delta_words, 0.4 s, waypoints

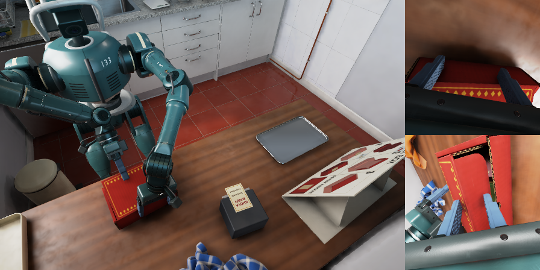R -259 673 415, 35 75 -57, -39 67 64, 37. L -150 727 328, -18 98 -11, -84 -21 -51, 90. Base. Camera 1637, 1 75 66, 100 -1 0

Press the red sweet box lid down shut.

R down 6 tipnear 2 tipright 2 open 4 L right 0 tipaway 0 B500500500
